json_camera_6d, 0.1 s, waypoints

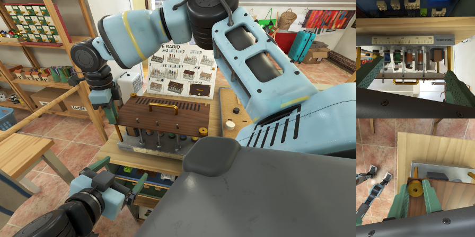R -224 -4 515, 0 77 63, -12 -63 77, 25. L -150 143 416, 21 -21 96, -92 -37 12, 110. Base. Head -55 40. Camera 1332, 0 -77 -64
{"right": {"position": [-0.224, -0.004, 0.515], "rotation": [-0.993, 0.075, -0.095, -0.121, -0.628, 0.769], "gripper": 0.025}, "left": {"position": [-0.150, 0.143, 0.416], "rotation": [-0.325, 0.907, 0.270, -0.923, -0.366, 0.120], "gripper": 0.110}, "base": [0.000, 0.000, 0.000], "head": [-0.960, 0.697]}

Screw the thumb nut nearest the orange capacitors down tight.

{"right": {"position": [-0.224, -0.004, 0.515], "rotation": [-0.992, 0.080, -0.102, -0.129, -0.629, 0.767], "gripper": 0.039}, "left": {"position": [-0.151, 0.143, 0.416], "rotation": [-0.325, 0.907, 0.269, -0.923, -0.366, 0.120], "gripper": 0.110}, "base": [0.000, -0.001, 0.000], "head": [-0.946, 0.695]}
